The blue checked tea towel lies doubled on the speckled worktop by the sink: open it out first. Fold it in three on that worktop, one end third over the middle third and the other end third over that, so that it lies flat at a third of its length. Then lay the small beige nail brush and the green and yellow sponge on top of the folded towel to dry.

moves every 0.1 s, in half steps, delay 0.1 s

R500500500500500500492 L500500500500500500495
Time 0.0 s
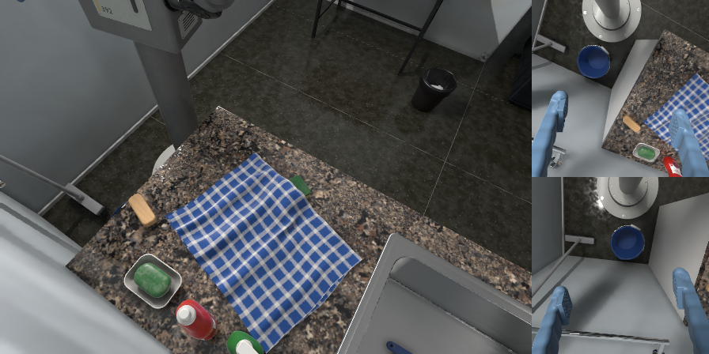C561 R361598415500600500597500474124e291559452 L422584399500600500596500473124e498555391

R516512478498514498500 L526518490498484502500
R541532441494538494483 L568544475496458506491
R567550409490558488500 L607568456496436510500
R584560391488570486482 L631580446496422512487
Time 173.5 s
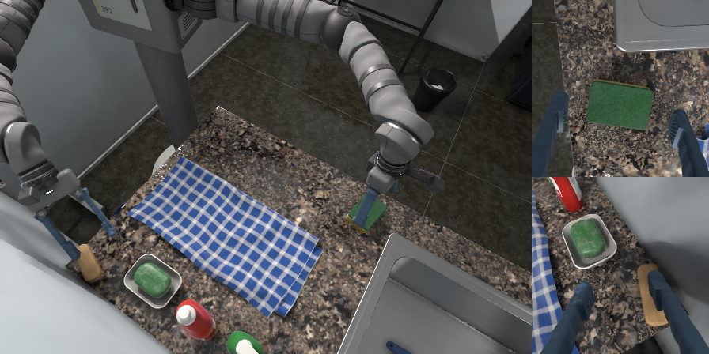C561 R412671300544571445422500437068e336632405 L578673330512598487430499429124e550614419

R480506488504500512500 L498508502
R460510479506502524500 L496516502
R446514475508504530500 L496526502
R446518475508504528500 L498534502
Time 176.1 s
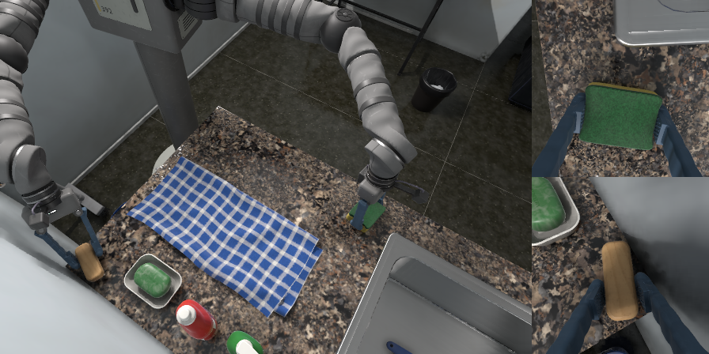C561 R403685296529580448422489439036e345631404 L577688330512598487430500429079e550615419

R506430514 L500432500
R508424516 L500426500
R506444512 L500446500
R504466508
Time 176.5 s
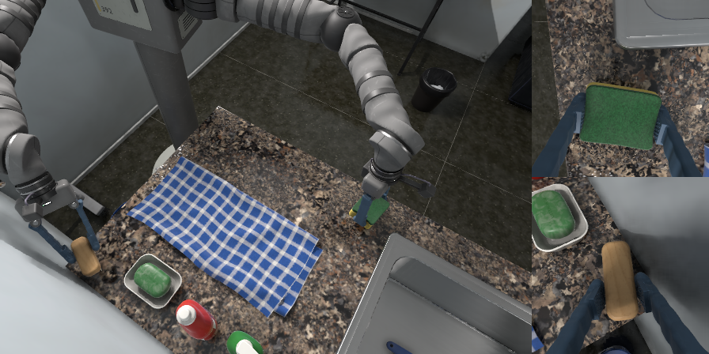C561 R404677297529580448422489439036e342628404 L577679330512598487430499429078e550615420

L500488500
hold
hold
hold
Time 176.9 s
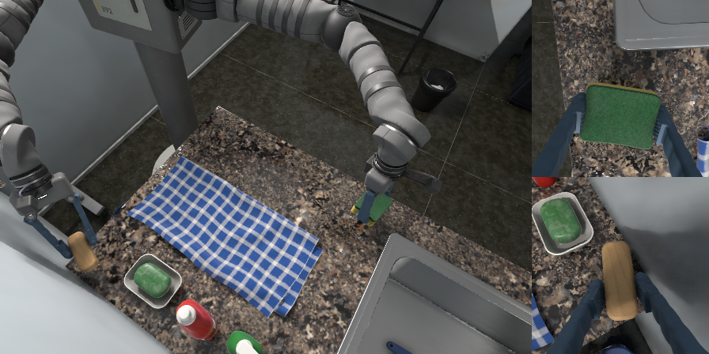C561 R404673298529580448422489439036e341625403 L577675330512598487430500429078e550614420

R528492520 L458490487
R557484539 L414480471
R585482561 L375478458
R597486571 L361484454
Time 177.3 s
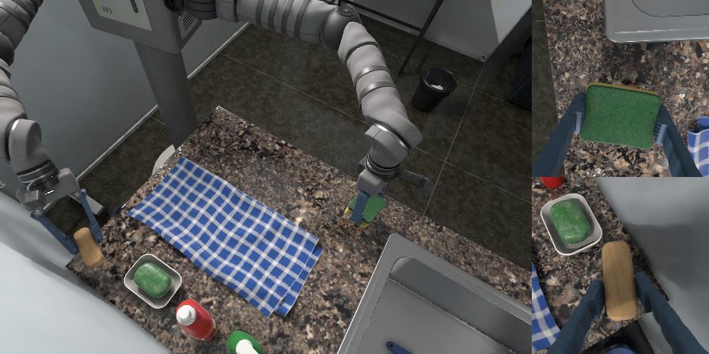C561 R409671302529580448422489439036e340625403 L570673328512598487430499429078e550614419

R601494575 L357494454
R603500575 L357500454
R601504575 L355504452
R601506575 L355506448e463490433
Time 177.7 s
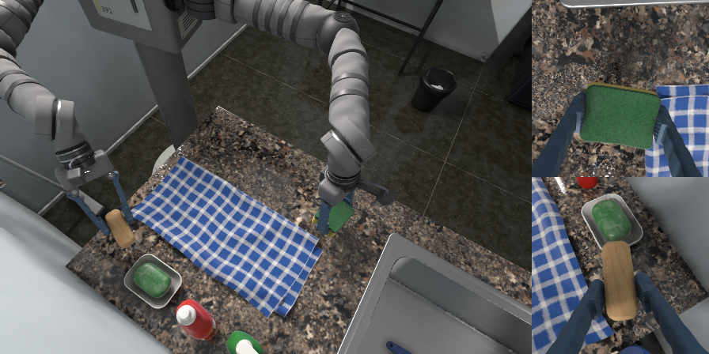C561 R425670313529580448422489439036e343624403 L548672320513598487430500429078e547614413

R599510575 L357512446
R599516575 L359514448
R597524575e550494499 L361522450
R593532573 L367532452
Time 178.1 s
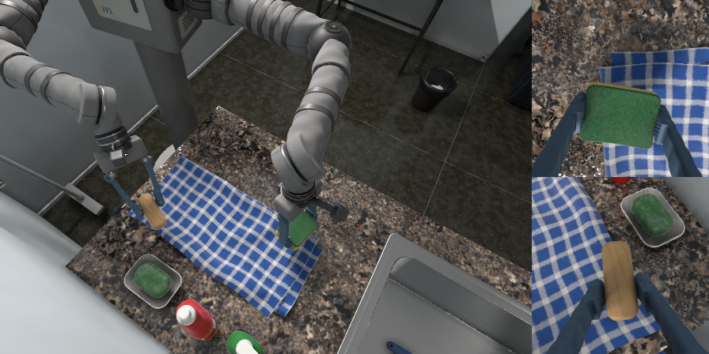C561 R440672324529580448422489439036e349624403 L525674312513598488430500429078e541612402

R581542563 L381542458
R565550549 L402550465
R542552531 L430550477
R526546518500500500527 L454546487500500502536
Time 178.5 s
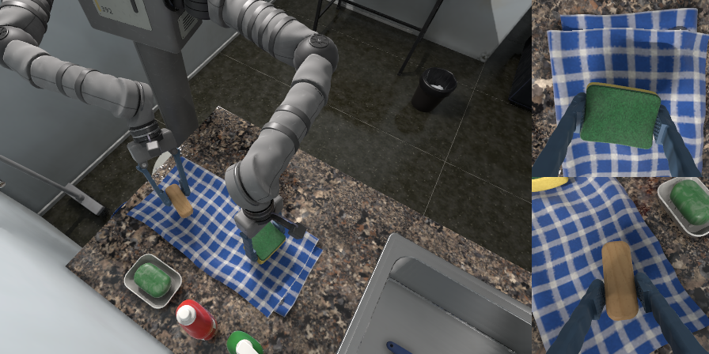C561 R453678334529580448422489439036e357625403 L507680306513598488430500429078e532613391

R512530508500500500500 L476532494
L490518496
R502506502
hold
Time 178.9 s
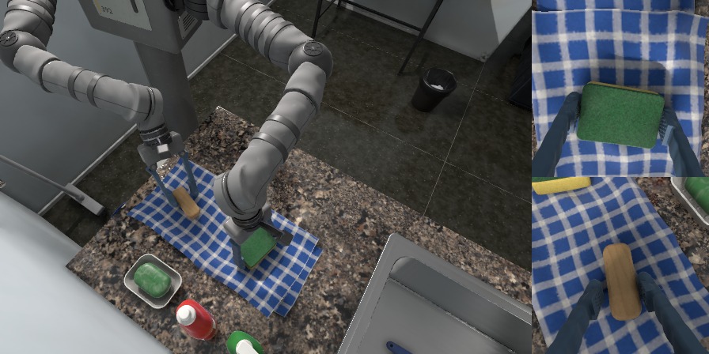C561 R455683336529580448422489439054e359628404 L503685305512599488430500429108e530615388

hold
R498492502 L500494502
R492452514 L498464504
R482406530 L496430508
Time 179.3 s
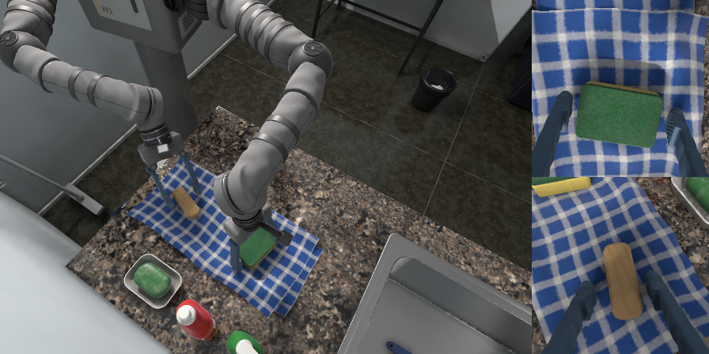C561 R455683336529580448422489439063e359628404 L503685305512599488430500429114e530615388

R467378556504500502500 L492402518502500502500
R449378583508500504500 L490390528504500504500
R435394603512500506500 L487392542506500506500
R426408617514500508500 L485396552508500506500
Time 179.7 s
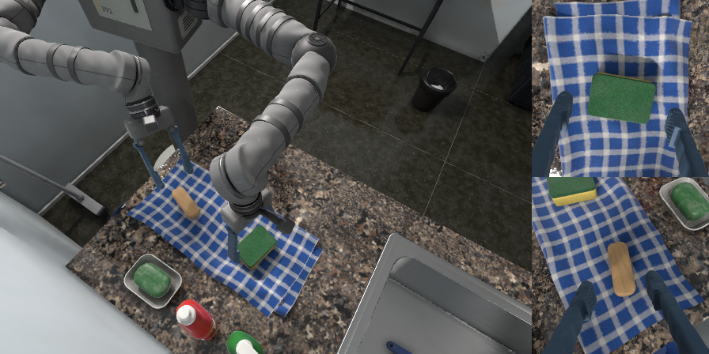C561 R450666344529581449422489439063e352618402 L502671307511599488430499429114e531611389

R418422625516500510500 L481404562508500508500
R418434623516500510500e424436513 L481416566508500508500
R437456593 L487442552508500506500
R463478555508500506500
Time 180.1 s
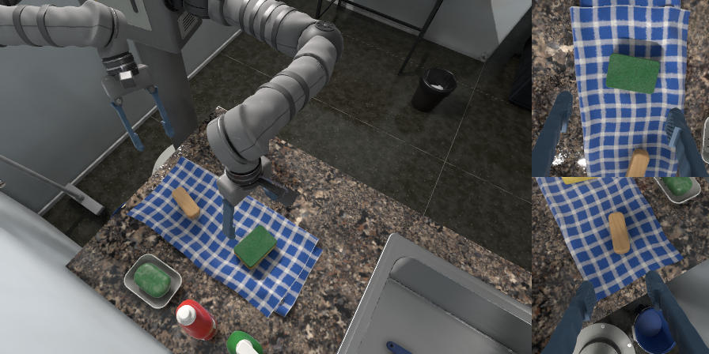C561 R439654361526585454422491438063e339606403 L499657315507599491430499429114e534607393

R484494522
L500498504502500500500
hold
hold
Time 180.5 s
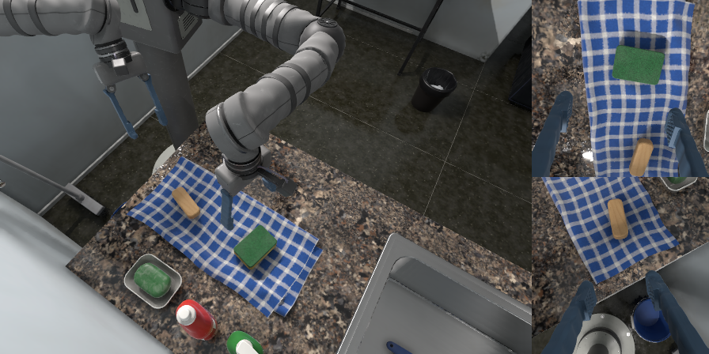C561 R435651368524587457422491438063e335603404 L498653319506600493430499429114e535606394

R500500500
hold
hold
hold
